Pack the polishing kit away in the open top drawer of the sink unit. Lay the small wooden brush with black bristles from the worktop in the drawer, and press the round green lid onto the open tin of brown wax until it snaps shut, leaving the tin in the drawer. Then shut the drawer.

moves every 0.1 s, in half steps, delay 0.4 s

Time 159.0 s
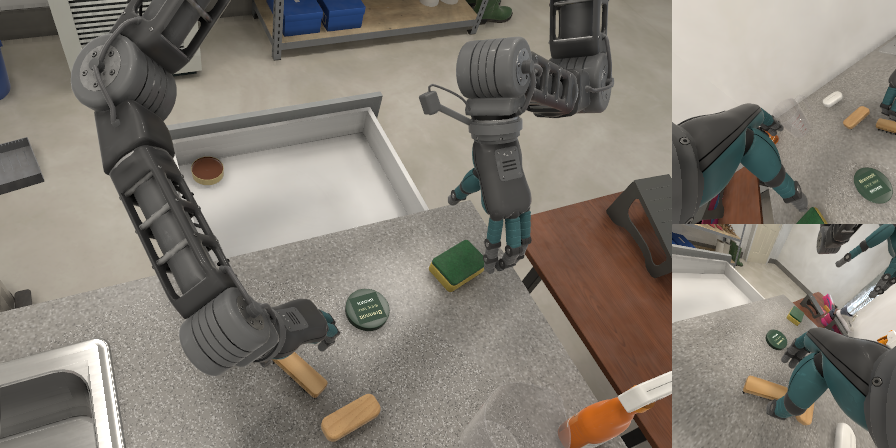C554 R512686329500600500574500567064t515507624i521587625m504586625r488587622e454622385 L571647359500600500464500593096t515512623i521394624m504394625r487393622e625638435

hold
hold
hold
hold
hold
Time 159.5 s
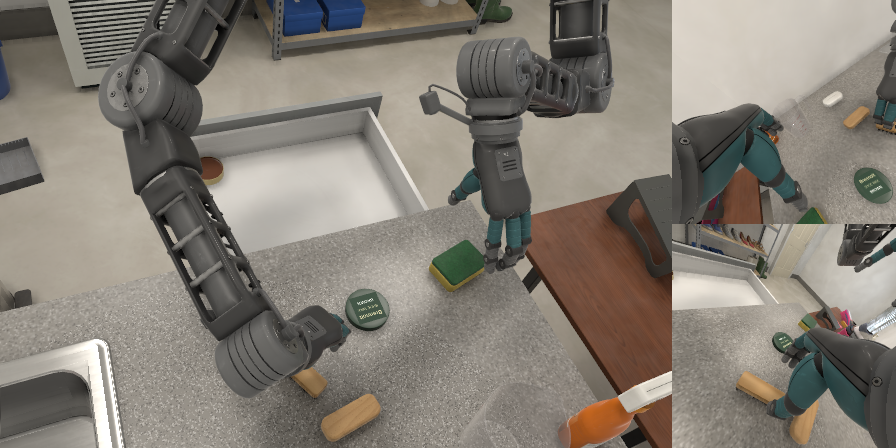C554 R515689328500600500565500576064t515507624i521587625m504586625r488587622e460623382 L571647359500600500464500593096t515512623i521394624m504394625r487393622e625638435

R499500501
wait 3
R500506500
R500514500
R500522500
R499528501
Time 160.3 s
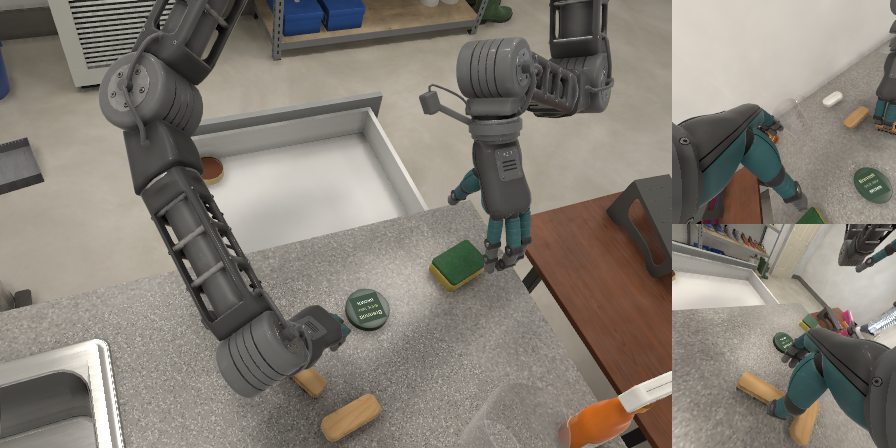C554 R515689328500600500565500576064t515507624i521587625m504586625r488587622e460623382 L571647359500600500464500593096t515512623i521394624m504394625r487393622e625638435

R500536503
R499542504
R500544503
R499542501
R499538501
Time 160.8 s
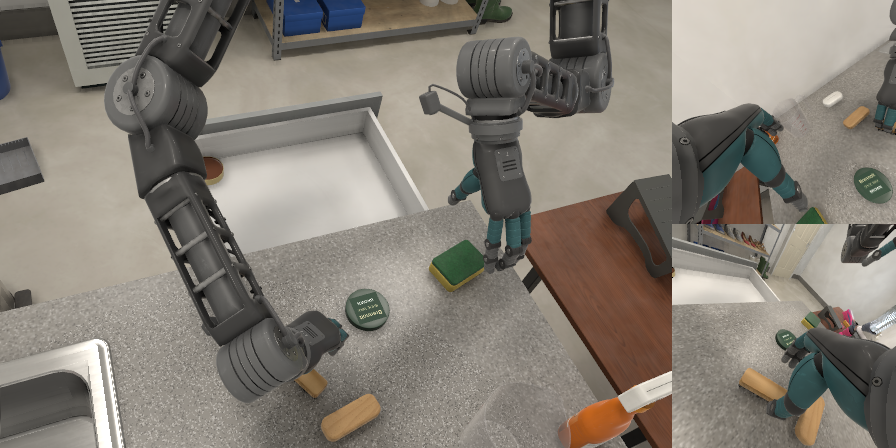C554 R515695329500600500565500576064t515507624i521587625m504586625r488587622e462624382 L571647359500600500464500593096t515512623i521394624m504394625r487393622e625638435

R497532503
R496522501
R497516500
hold
hold
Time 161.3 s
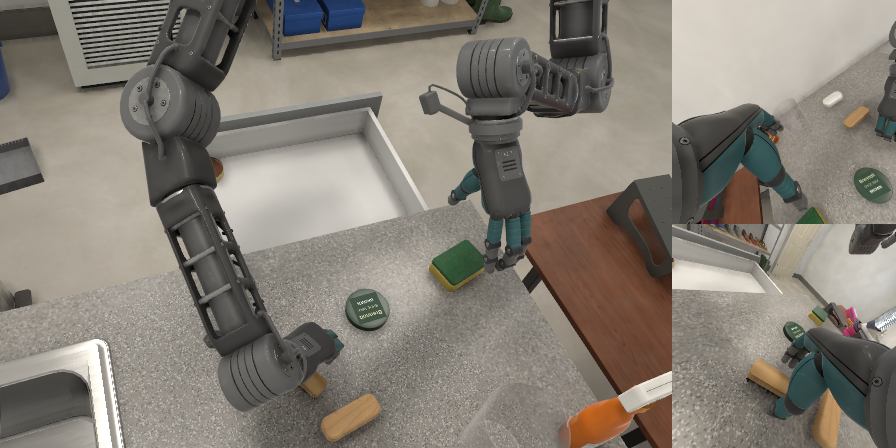C554 R514705329500600500565500576064t515507624i521587625m504586625r488587622e466627382 L571647359500600500464500593096t515512623i521394624m504394625r487393622e625638435

hold
R500500500
Rt500506500i500494500m500495500r500495500
hold
Rt500506500i500494500m500495500r500495500
Rt500505500i500495500m500495500r500495500
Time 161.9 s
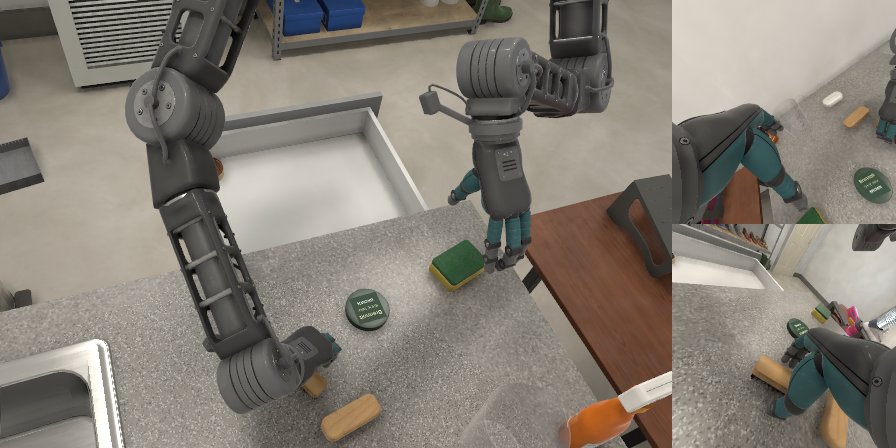C554 R514707329500600500565500576064t515507624i521587625m504586625r488587622e467627382 L571647359500600500464500593096t515512623i521394624m504394625r487393622e625638435

Ri500495500m500495500r500495500
Rt500504500i500496500m500495500r500495500
Rt500504500i500496500m500495500r500495500
Rt500504500i500496500m500495500r500495500
Rt500504500i500496500m500495500r500495500
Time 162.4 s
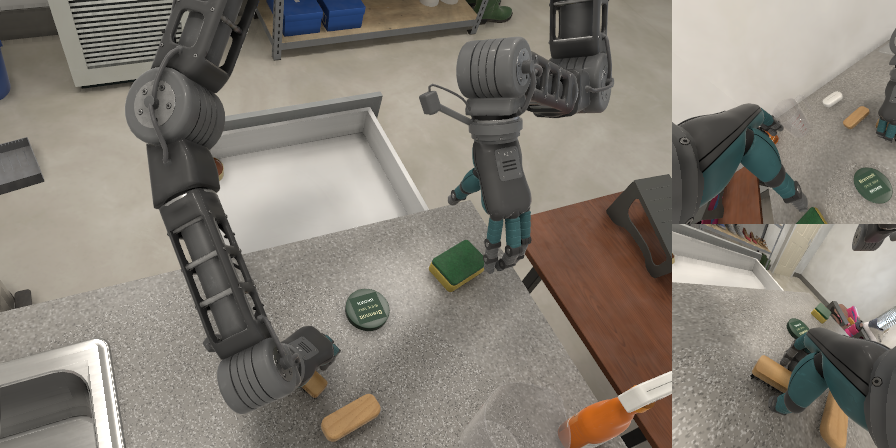C554 R514707329500600500565500576047t515515624i521577625m504578625r488578622e467627382 L571647359500600500464500593096t515512623i521394624m504394625r487393622e625638435

Rt500504500i500496500m500495500r500495500
Rt500504500i500496500m500495500r500495500
Rt500504500i500496500m500495500r500495500
Rt500504500i500497500m500497500r500495500
Rt499499500i500497500m500500499r500494500
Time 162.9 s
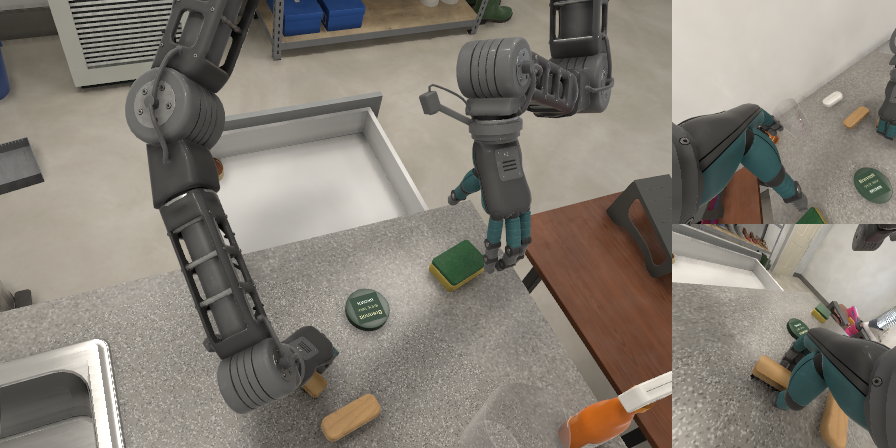C554 R514707329500600500565500576034t515521624i521571625m504570625r488570622e467627382 L571647359500600500464500593096t515512623i521394624m504394625r487393622e625638435

Ri500496501r500500499
Rt500506499i500499500m500498499r500498499
Rt501515497i500497499m500495499
Rt502522495i500493497m500494499
Rt501521494i500490497m500493498r500497499
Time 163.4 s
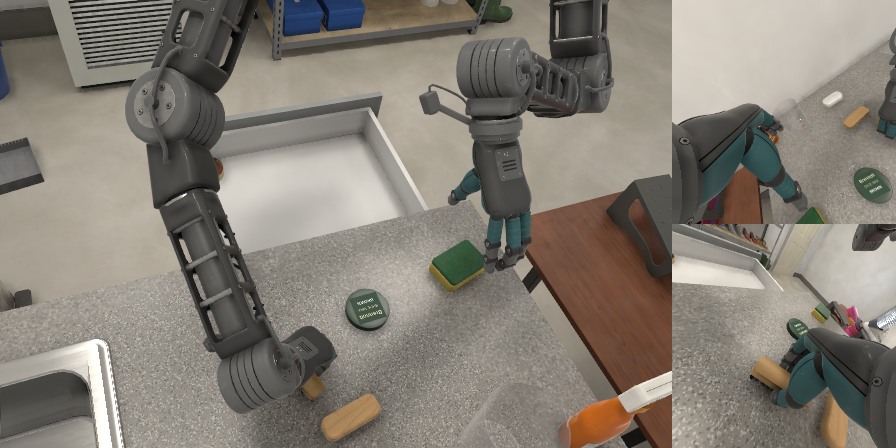C554 R514707329500600500565500576031t515521625i521566626m504567625r487565622e467627382 L571647359500600500464500593096t515512623i521394624m504394625r487393622e625638435

Ri500489497
Rm500492498
hold
Ri499489497
R500498500
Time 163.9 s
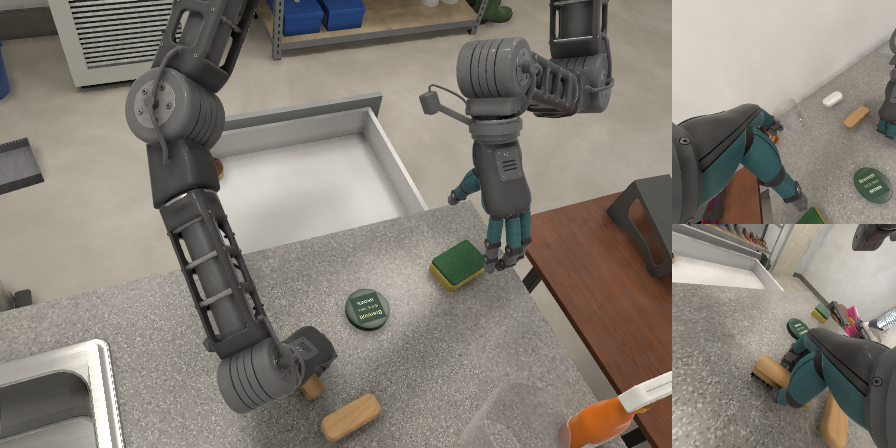C554 R514707329500600500565500576027t516525624i521567625m504566625r487565621e467627382 L571647359500600500464500593096t515512623i521394624m504394625r487393622e625638435

R500490503
R503478506
R503464511
R504456518500502500500
R505458534500504500500
R508464548500506500500e451500530
R510476562500508500500t499520495e449504539
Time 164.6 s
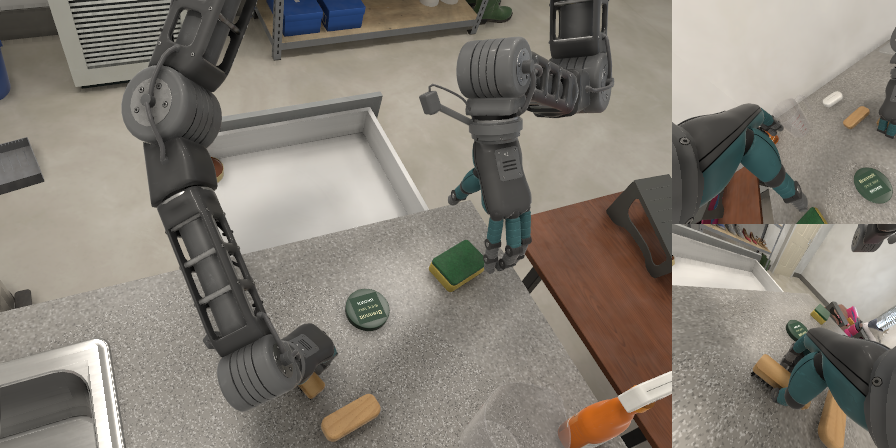C554 R515703330500600500565500576027t516525624i521567625m503566626r487564621e463626383 L571647359500600500464500593096t515512623i521394624m504394625r487393622e625638435

R512486572501512499500
R512496581501512499500
R513502585501512499500
R513504585501512499500
R513502585501512499500
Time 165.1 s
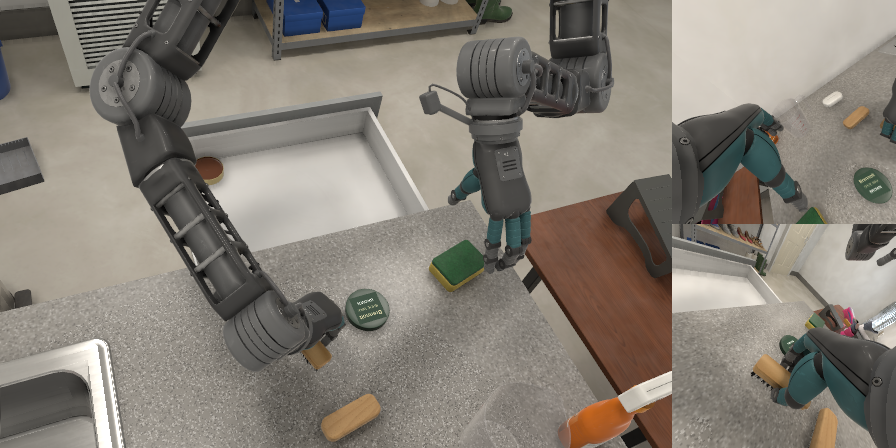C554 R517695343499600499570501571027t516525624i521567625m503565625r487564621e450626391 L571647359500600500464500593096t515512623i521394624m504394625r487393622e625638435

R511502586500512500500
R514504589500512500500
R516504588501514499500
R514504586501514499500
R513502585500512500500
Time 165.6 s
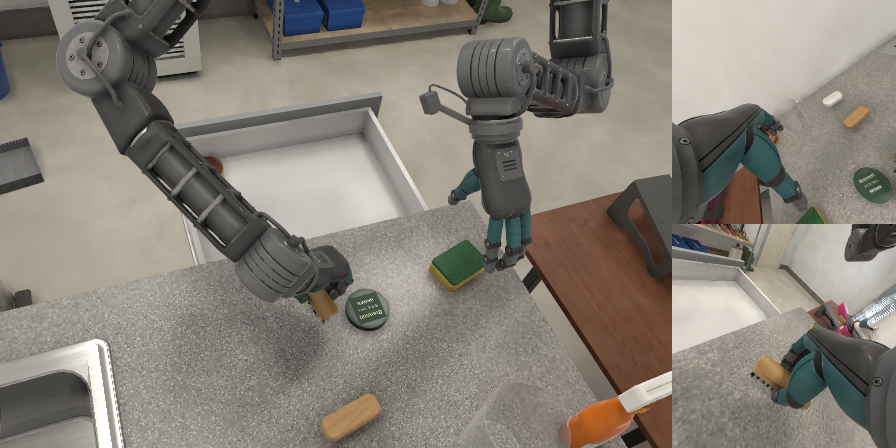C554 R520695363500600500577500564027t516525624i521567625m503565626r487564621e438623402 L571647359500600500464500593096t515512623i521394624m504394625r487393622e625638435

R511502586500512500500
R513500585501512499500t498520495m501492497
R513500585501512499500
R514500584500512500500
R514500584500512500500
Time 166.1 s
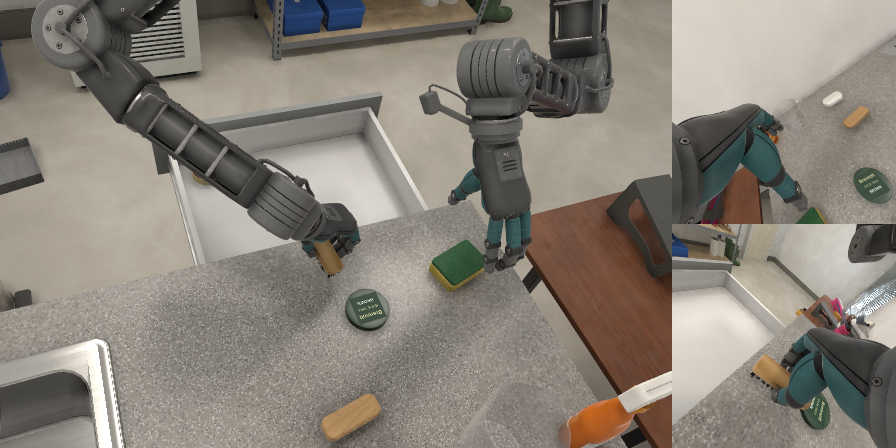C554 R523696386499600499583501555027t516525624i521567625m503565626r487564621e430619409 L571647359500600500464500593096t515512623i521394624m504394625r487393622e625638435

R512500584501512499500
R510500582501512499500
R509506584500512500500
R507514582500510500500
R503526575500508500500
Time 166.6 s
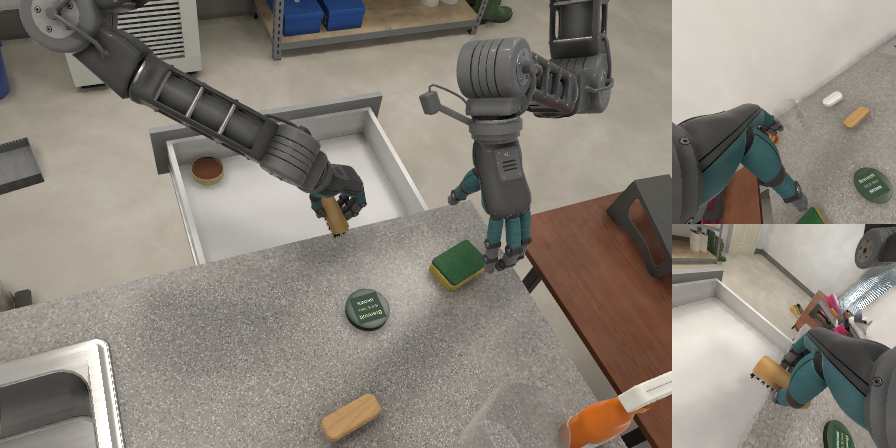C554 R527696408500600500589500545027t515524625i521566625m504565625r487564621e426616416 L571647359500600500464500593096t515512623i521394624m504394625r487393622e625638435

R502538565500506500500
R501552558
R498562552
R496566548
R497568545
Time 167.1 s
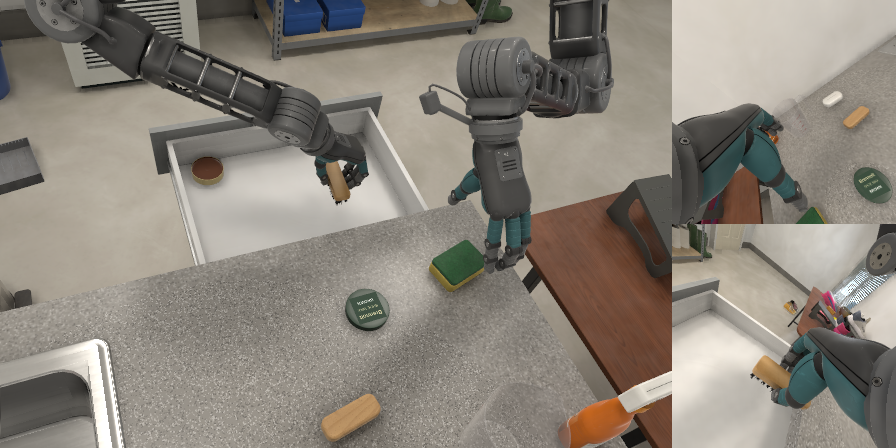C554 R528700428500600500593500537027t515524625i521566625m504565625r487564621e425619427 L571647359500600500464500593096t515512623i521394624m504394625r487393622e625638435

R497572542
R497578534e524528522
R498582524e528532512
R498582513e531534503
R498574507e528530500
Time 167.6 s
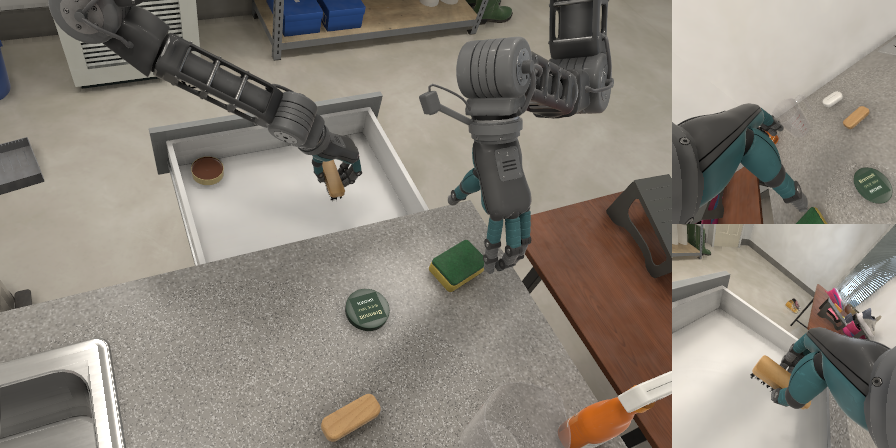C554 R527717441500600500593500536027t515524625i521566625m504565625r487564621e429626438 L571647359500600500464500593096t515512623i521394624m504394625r487393622e625638435

R499560501t500521494e524524496
R500544500e520520495
R500532500e516514496
R501518499e509508497
R500506500e504502499
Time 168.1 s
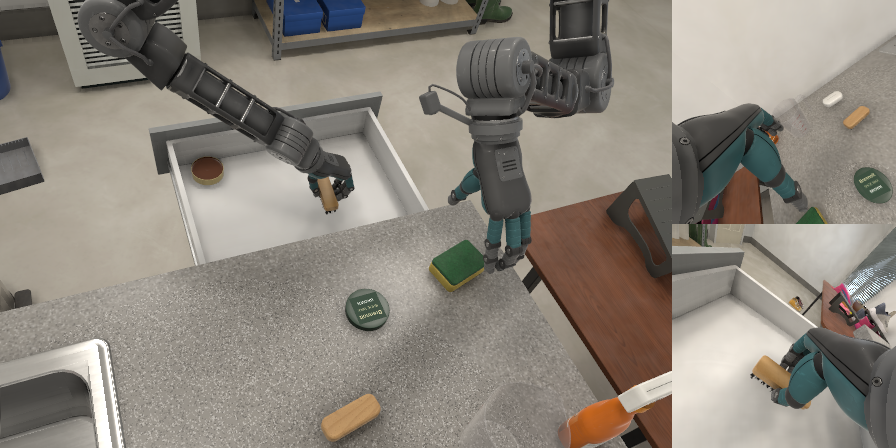C554 R527737445500600500593500536027t515524625i521566625m504565625r487564621e436634439 L571647359500600500464500593096t515512623i521394624m504394625r487393622e625638435

hold
hold
R500502500
R499504499
R499508499
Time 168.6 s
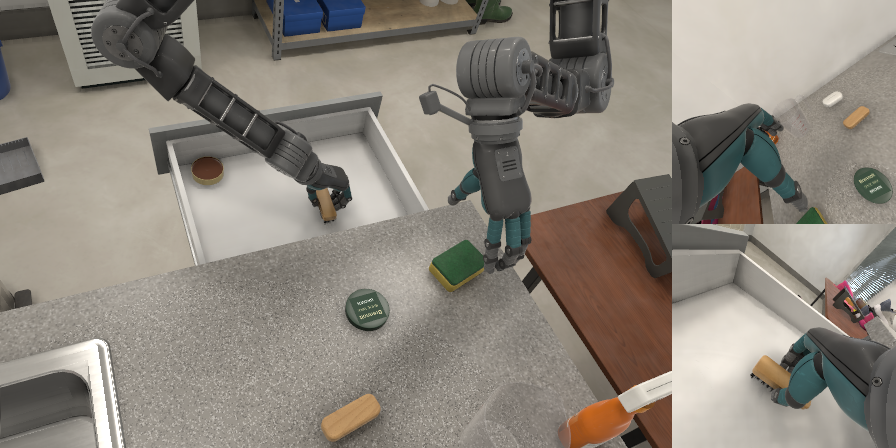C554 R527743445500600500593500536027t515524625i521566625m504565625r487564621e438636438 L571647359500600500464500593096t515512623i521394624m504394625r487393622e625638435

R500508500
R501508501
R501506501
hold
hold
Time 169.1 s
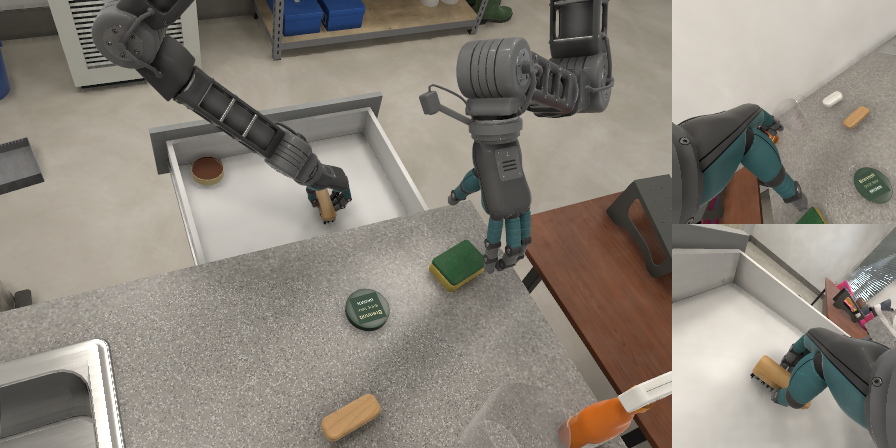C554 R527744445500600500593500536027t515524625i521566625m504565625r487564621e439636438 L571647359500600500464500593096t515512623i521394624m504394625r487393622e625638435

hold
Rt500510498i500495499m500496498r500499500
Rt501500500i500499500m500499500r500499500
Rt500498500i500502500m500502500r500502500
Rt500496500i500504500m500504500r500505500
Rt499491500i500511500m500513500r500513500
Rt499489500i500513500m500515500r500516500
Rt500493500
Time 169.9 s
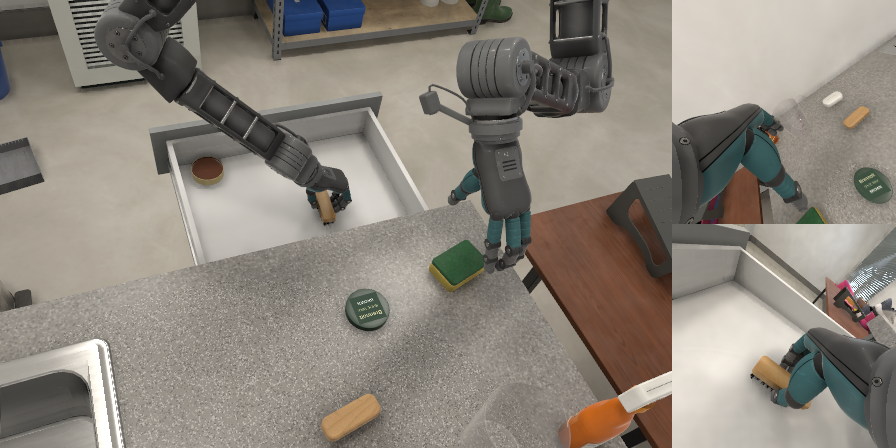C554 R527745445500600500593500536030t516522625i521567625m504566625r487565621e439637438 L571647359500600500464500593096t515512623i521394624m504394625r487393622e625638435

Rm500504500
hold
hold
hold
hold
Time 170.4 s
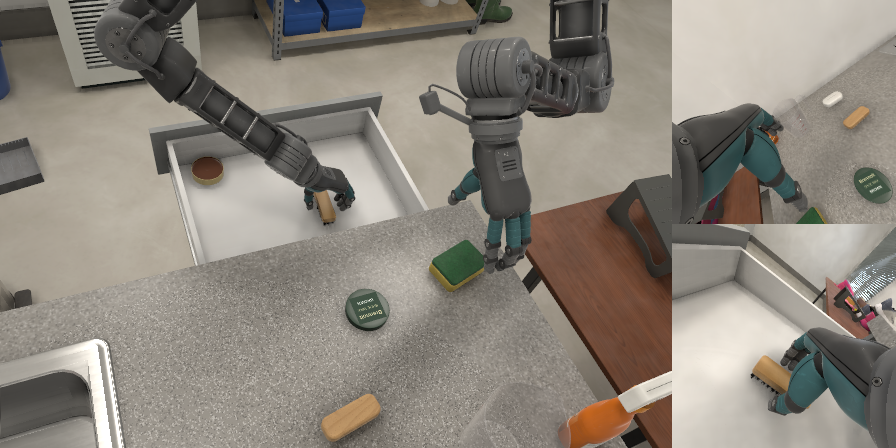C554 R527745445500600500593500536055t515511625i521582625m504582625r487582621e439637438 L571647359500600500464500593096t515512623i521394624m504394625r487393622e625638435

R500488500t500489500i500512500m500512500r500511500
R499476499t500477499i500520501m500523500r501521500
R499458499t500479498i500517500m500521500
R499446499i500509499e473476504
R500430497i500505499r500506500e469470502
R500420492e467466498
R502416482e469464491
R503418472e472468483
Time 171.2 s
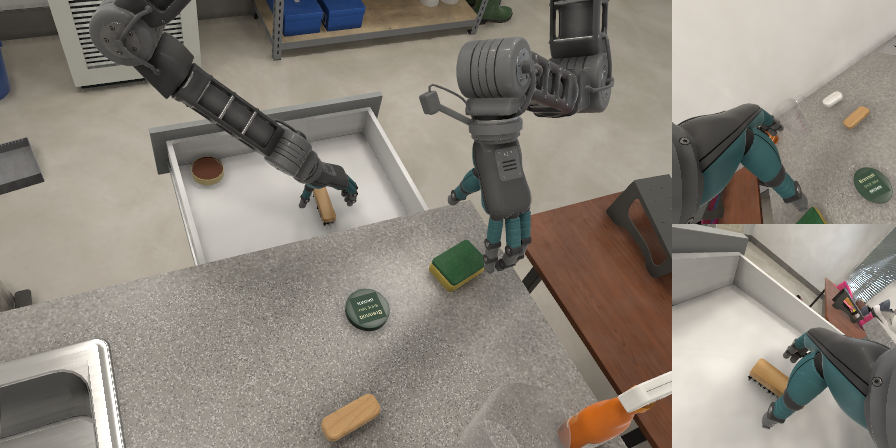C554 R527739445500600500593500536096t515490624i521602625m504604626r488602622e435633439 L571647359500600500464500593096t515512623i521394624m504394625r487393622e625638435

R506422460e478472474
R509424452e483476469
R511428445e489480463
R511432442e492482460
R511440437e496486459
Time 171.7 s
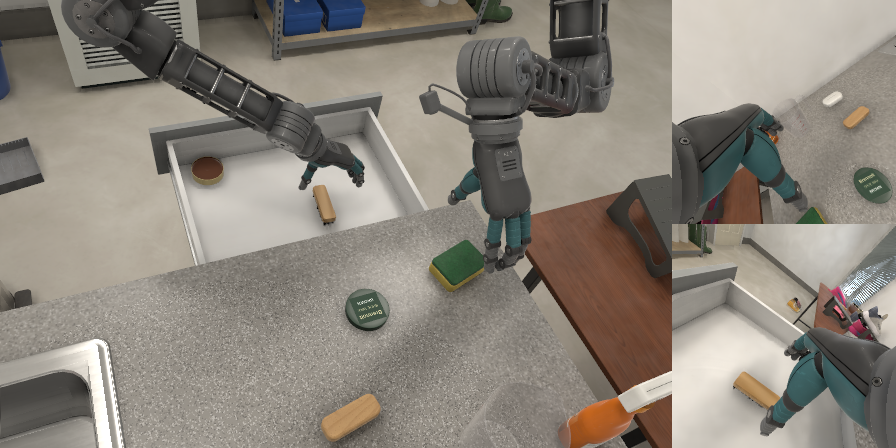C554 R527718441500600500593500536096t515488623i521604625m504606626r488607622e428625436 L571647359500600500464500593096t515512623i521394624m504394625r487393622e625638435

R511448434e501490460
R514466428e508498462
R515480421e515508463
R518490415e522516465
R521494413
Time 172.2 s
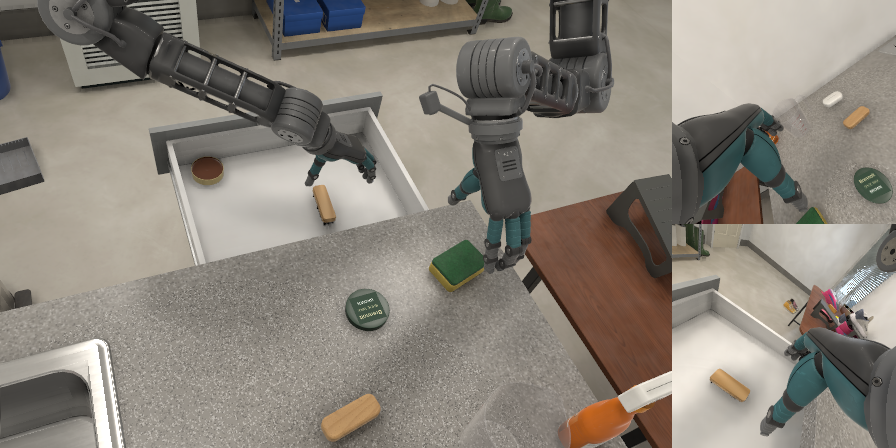C554 R530701426500600500593500536096t515488623i521604625m504606626r488607622e426621426 L571647359500600500464500593096t515512623i521394624m504394625r487393622e625638435

R520498411
R520498411
R517498411
R517498411
R515502410
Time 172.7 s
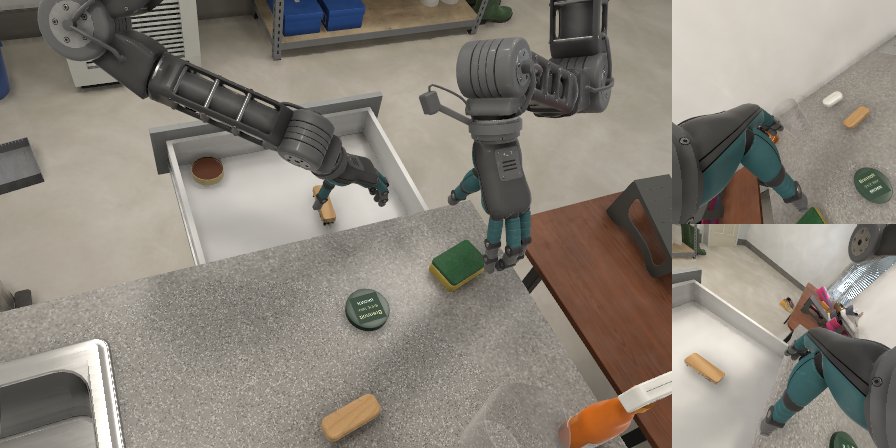C554 R534696405500600500593500536096t515488623i521604625m504606626r488607622e432625417 L571647359500600500464500593096t515512623i521394624m504394625r487393622e625638435

R515504410
R517510411
R518514418
R518518430
R516520442
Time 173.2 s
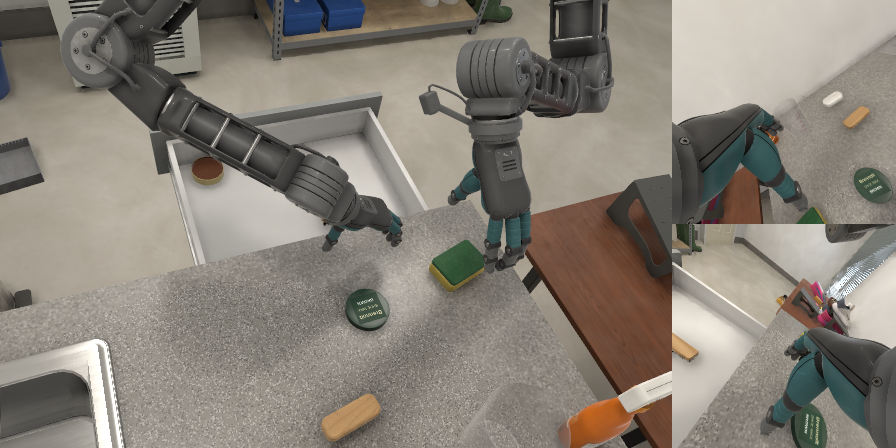C554 R539696382500600501593500537096t515488623i521604625m504606626r488607622e441630409 L571647359500600500464500593096t515512623i521394624m504394625r487393622e625638435

R513520456
R510516470
R504508485
hold
hold
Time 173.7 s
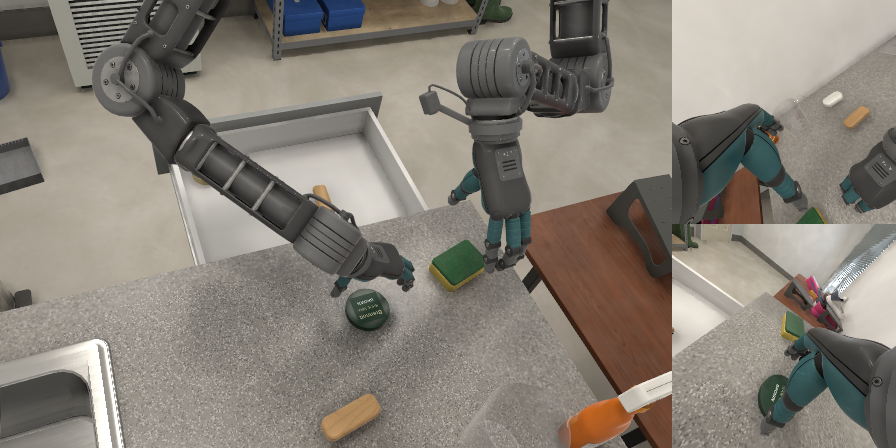C554 R543701364500600501593500537096t515488623i521604625m504606626r488607622e452635402 L571647359500600500464500593096t515512623i521394624m504394625r487393622e625638435

hold
hold
Ri501502499r500498500
Rm501501500r500479501
Ri502502499m502501499r500447487
Ri502503499m502500500r502439457
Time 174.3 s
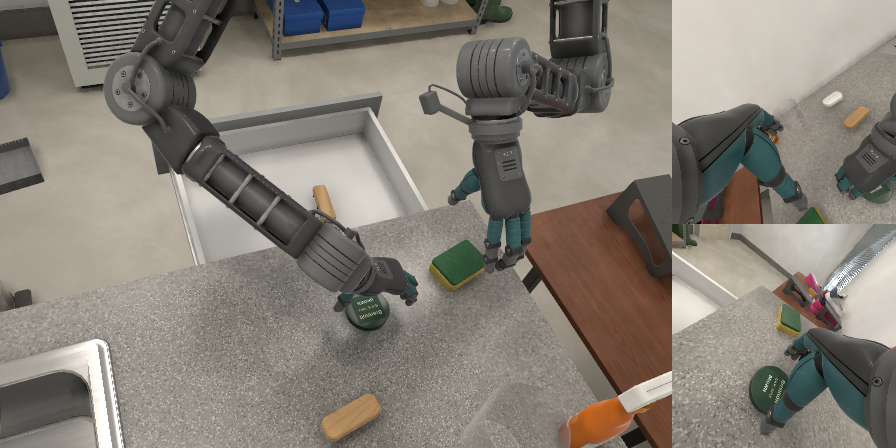C554 R544702361500600500593500536096t515488623i521604625m504606626r488607622e453636401 L571647359500600500464500593096t515512623i521394624m504394625r487393622e625638435

Ri502504499r503462447
Rm501500500r502490466
Rr501499488
Rr500500495
R500502500t500505501i500495501m500495500
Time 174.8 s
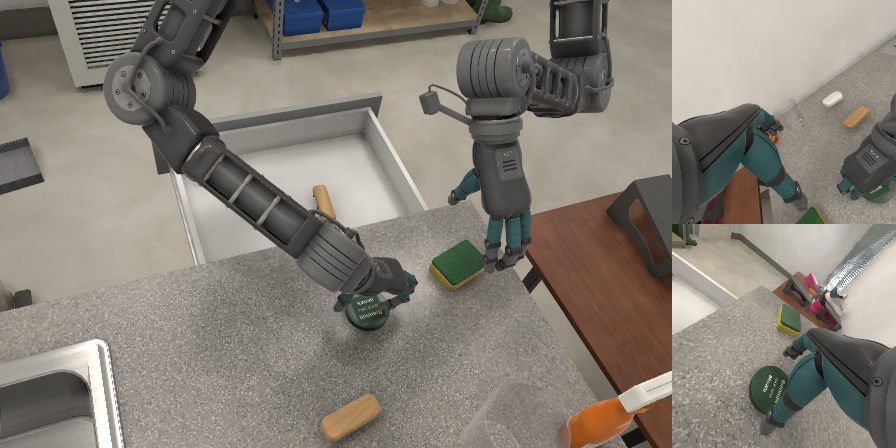C554 R544702361500600500593500536096t515488623i523603625m506606626r490540581e453636401 L571647359500600500464500593096t515512623i521394624m504394625r487393622e625638435

R501506499
R501512499m500499500
R501518499t500501500m500498500
R501524499
R501528499
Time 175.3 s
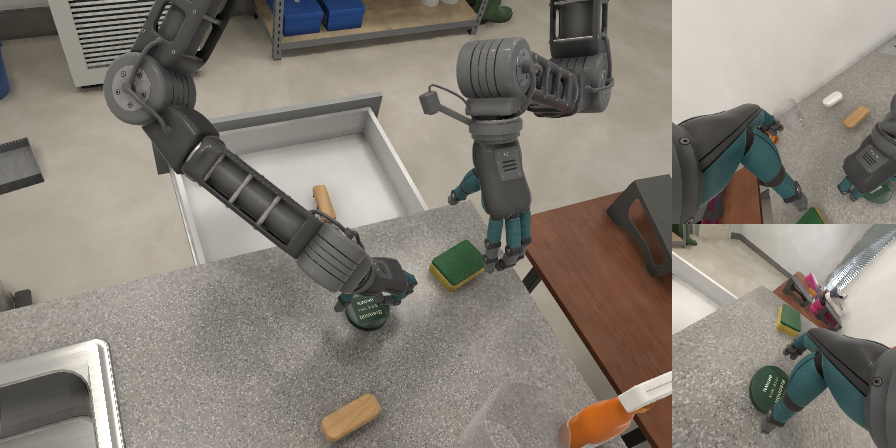C554 R544703361500600500593500536095t515492624i524601625m506602625r490540567e454636401 L571647359500600500464500593096t515512623i521394624m504394625r487393622e625638435

R501526499
R501522499
R500516500
hold
hold
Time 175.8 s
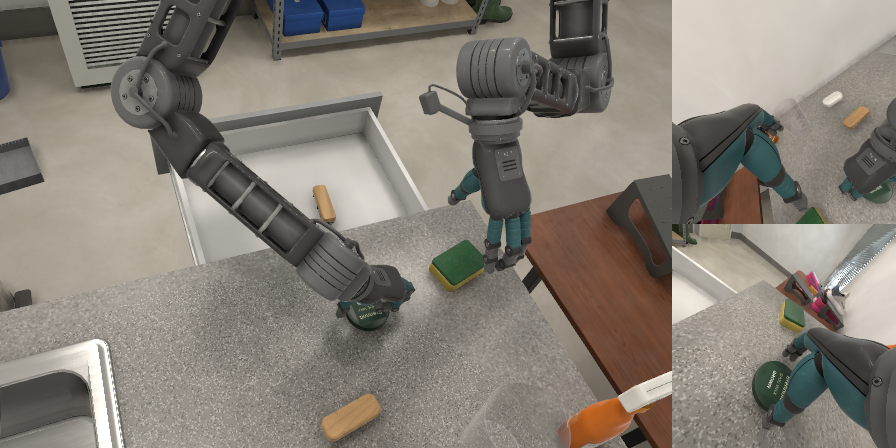C554 R545708360500600500593500536092t515493624i524600625m506601625r490540566e456637402 L571647359500600500464500593096t515512623i521394624m504394625r487393622e625638435

R499504501t500507500i500495500m500495500
R497506500
Rt500506500i500496500m500494500
Rt500507500i500496500m500494501
Rt499507501i500496500m500494501
Rt500507501i500496500m500494501
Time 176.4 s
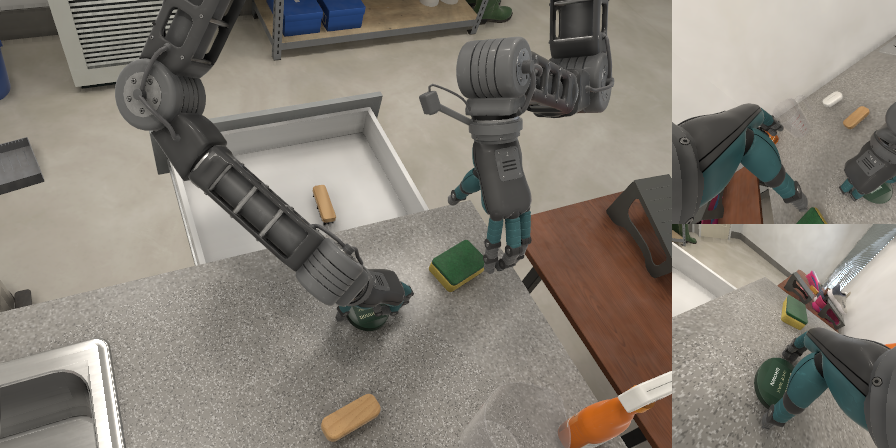C554 R545710360500600500593499536086t515497624i523597626m506600625r490540566e457638402 L571647359500600500464500593096t515512623i521394624m504394625r487393622e625638435

Rt500502500i500501500
Rt500501500m500494500
hold
hold
Rm500494501
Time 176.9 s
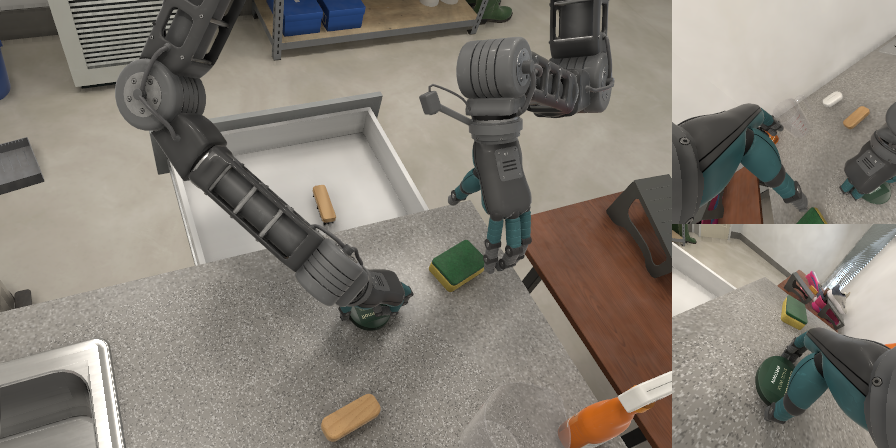C554 R545710360500600500593499536079t515501624i524593625m507597625r490540566e457638402 L571647359500600500464500593096t515512623i521394624m504394625r487393622e625638435

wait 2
R497496503
R497488503
R499474501t500505500i500499500m499500500
R497466500t500512501i500496501m500498500r500500498
R489462503t500517501i500493501m500495500r500500497
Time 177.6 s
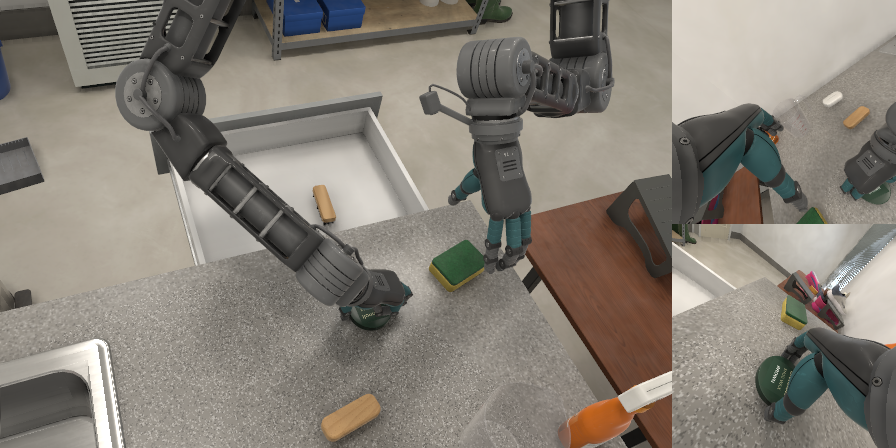C554 R545710360501600500593499536078t515501624i524594625m507593625r490540566e456638402 L571647359500600500464500593096t515512623i521394624m504394625r487393622e625638435

R477466508t500515500m500492499r500500497
R464474515i499492500m500491499r500500497
R456484518r500500497
R447490520m500492500r500500497
R445492520m500493500r500500497
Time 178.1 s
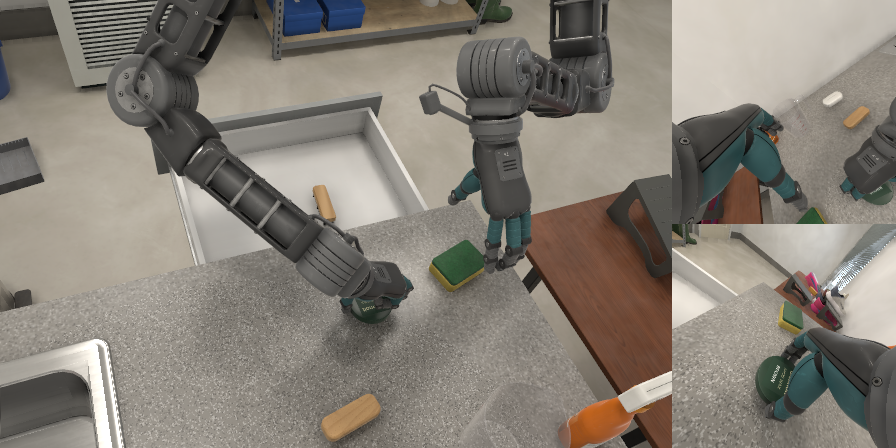C554 R543703361500600500593500536074t515504625i524594626m506593626r490541564e452635402 L571647359500600500464500593096t515512623i521394624m504394625r487393622e625638435

R445492520
R446492519i500494501r500501497
R452494516
R459496515
R469498511r500501499
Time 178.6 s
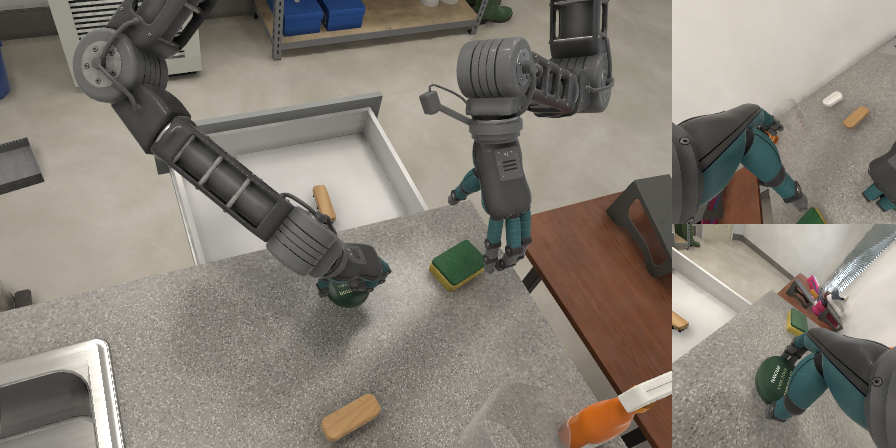C554 R531699366500600500593500536074t515503624i524593625m506592625r490541559e440628406 L571647359500600500464500593096t515512623i521394624m504394625r487393622e625638435

R476500507
R489500503
hold
hold
R500500500 B499500500
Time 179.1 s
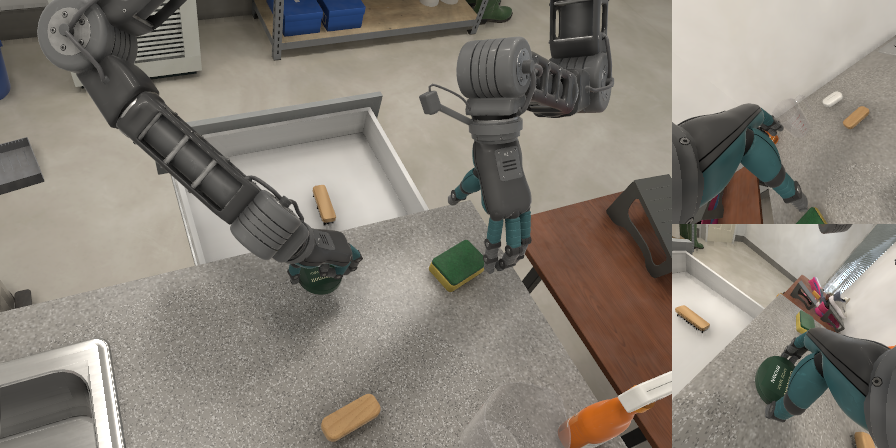C554 R520698369500600500593500536074t515504624i524593626m506592625r490542556e432621409 L571647359500600500464500593096t515512623i521394624m504394625r487393622e625638435

B493500500
B484500500
B472500500
B460500500
B450500500
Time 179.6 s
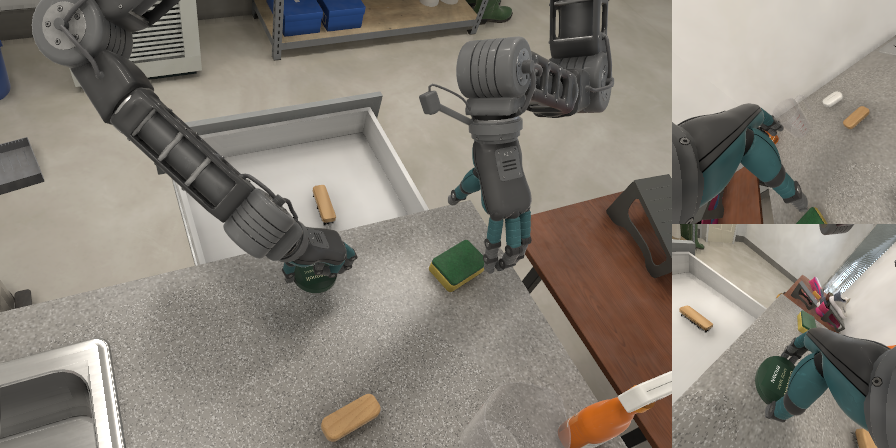C554 R519698370500600500593500536074t515504624i524593626m506592625r490542556e431620410 L571646359500600500464500593096t515512623i521394624m504394625r487393622e624638436

B442500500
B436500500
B432500500
Ri498493500r500501499 B431500500
B431500500
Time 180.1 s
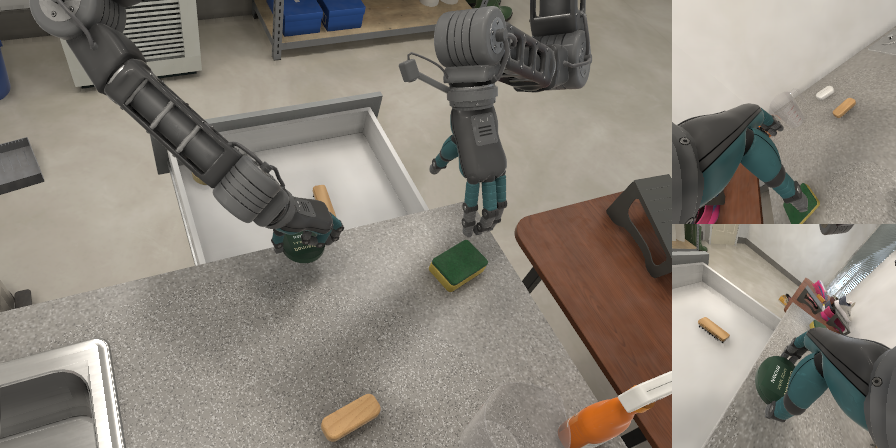C554 R511698390500600500593500536074t515504624i524593626m506592625r490542556e424620430 L563647379500600500464500593096t515512623i521394624m504394625r487393622e617638456

B434500500
B439500500
B446500500
B454500500
B464500500
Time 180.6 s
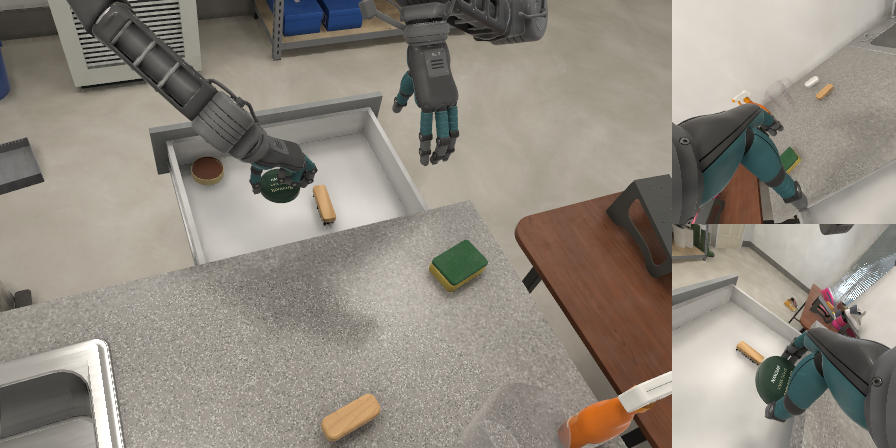C554 R498698423500600500593500536074t515503624i523593625m506592625r490543555e411620462 L550647412500600500464500593096t515512623i521394624m504394625r487393622e604638489

B476500500
B489500500
hold
hold
hold
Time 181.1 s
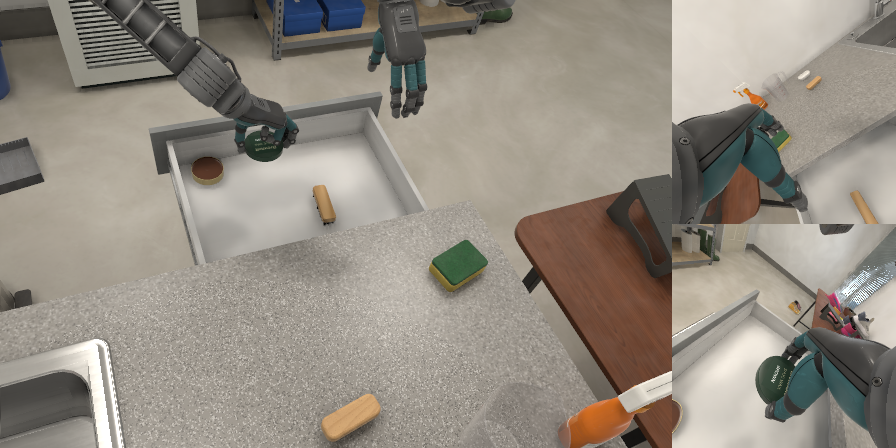C554 R490698444500600500593500536074t515503624i523593625m506592625r490543555e403620483 L542647433500600500464500593096t515512623i521394624m504394625r487393622e596638509

hold
hold
hold
R493504504
R484508510
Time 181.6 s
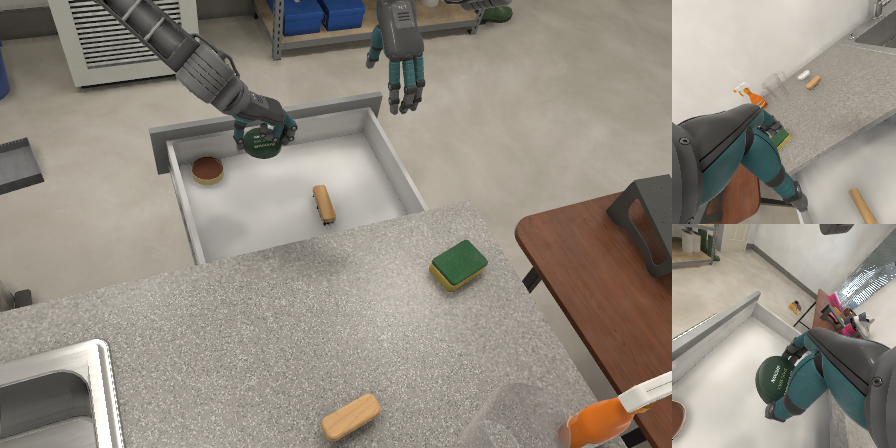C554 R490698444500600500593500536074t515503624i523593625m506592625r490543555e403620483 L542647433500600500464500593096t515512623i521394624m504394625r487393622e596638509

R474512514
R469516517
R460520522503500500500
R453524526t499514500i500493501m501493499
R449526528
R447526526501500499500
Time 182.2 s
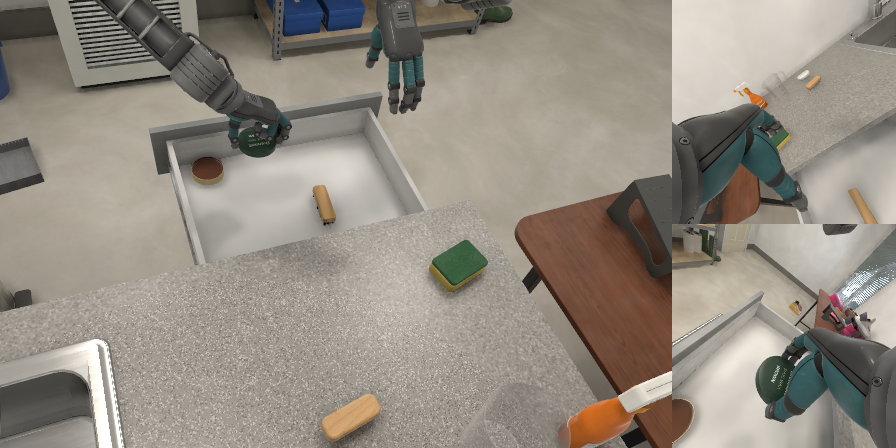C554 R486700446500600500593500536074t515503624i523593625m506592625r490543555e400618485 L542647433500600500464500593096t515512623i521394624m504394625r487393622e596638510

R447524526503500500500
R450524526
R453526526
R454528528
R457532528503500500500
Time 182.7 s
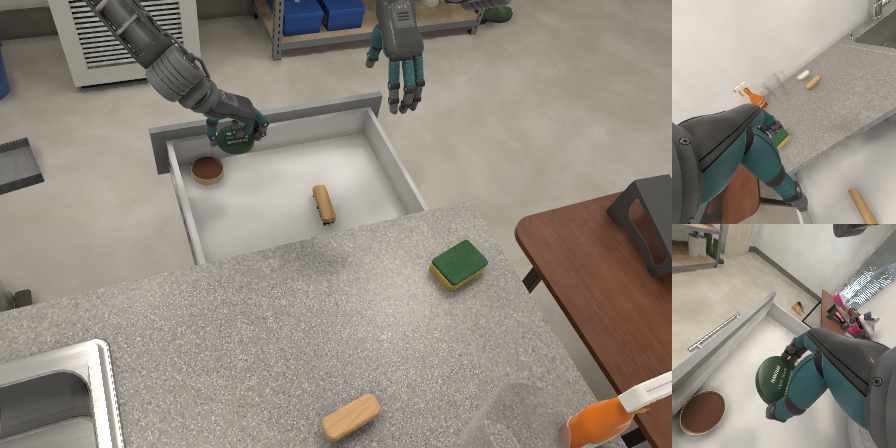C554 R473707453500600502593499536074t514504624i524593626m507593625r490543555e395611489 L542647433500600500464500593096t515512623i521394624m504394625r487393622e596638510

R461538526
R470546521
R476552518t501514500
R483550514
R490542510
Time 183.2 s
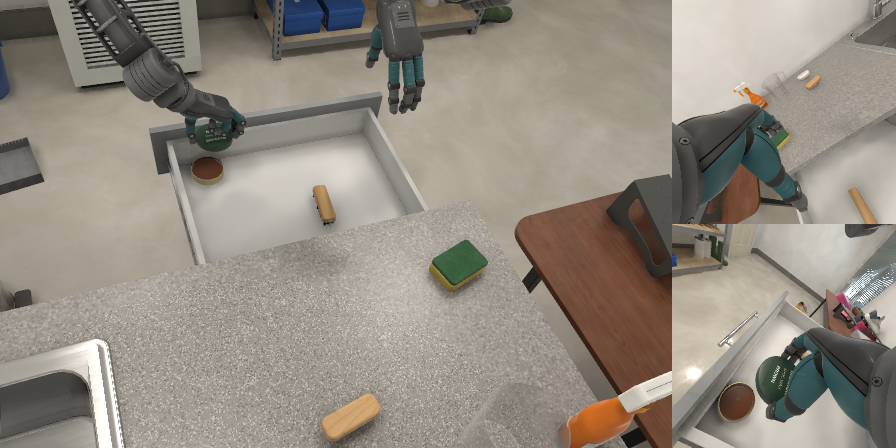C554 R461714460500600504593499536074t514504624i524593626m507593625r490543555e392608492 L542647433500600500464500593096t515512623i521394624m504394625r487393622e596638510

R494530506
R496520504
R497510503
hold
Rt502514500i498493501
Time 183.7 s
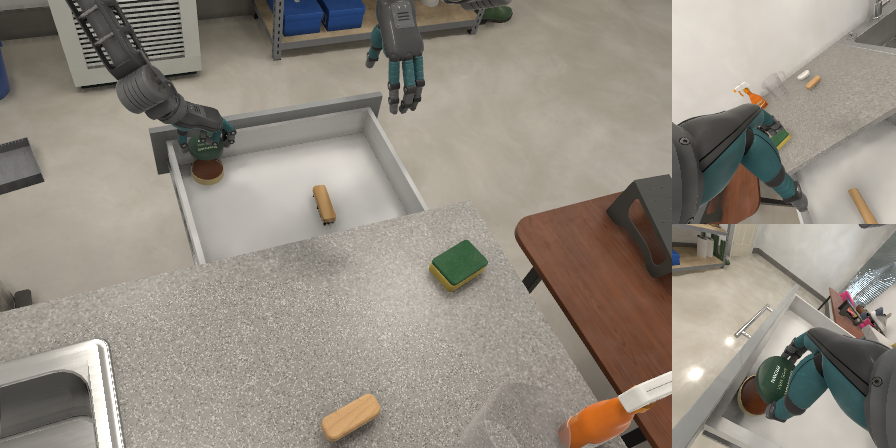C554 R457726463500600504593498536074t514504624i524593626m507593625r490543555e395615495 L542647433500600500464500593096t515512623i521394624m504394625r487393622e596638510

R499500499
R499502499
R500506500
R499512501
R499520501
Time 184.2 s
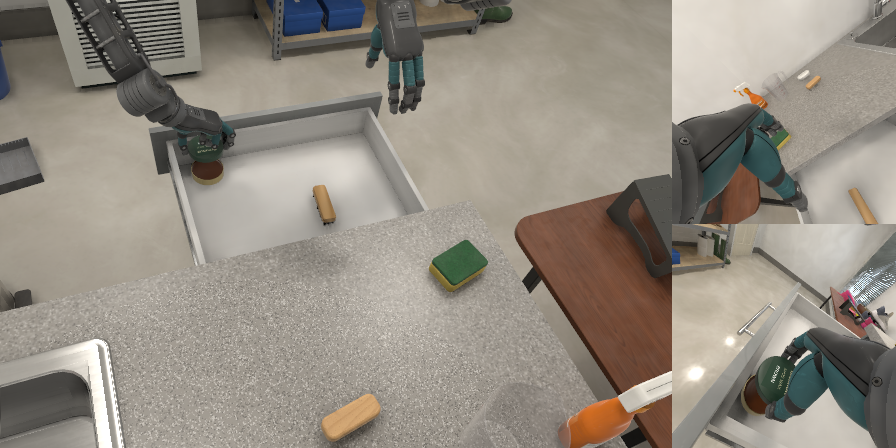C554 R457727464500600504593499536074t515504624i523593626m507593625r490543555e395616496 L542647433500600500464500593096t515512623i521394624m504394625r487393622e596638510

R499524501
R500528503
R499530501501500501500
R499530501
R500530500
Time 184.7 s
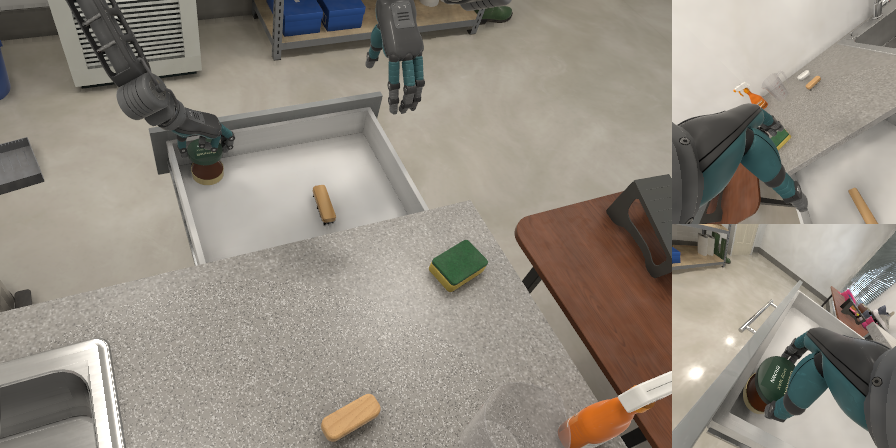C554 R457731464500600504593499536074t516503624i523593626m507592625r490543555e397619496 L542647433500600500464500593096t515512623i521394624m504394625r487393622e596638510

R500528500
R500526500t499514500i500493500
R500522503
R499516501
R500508500
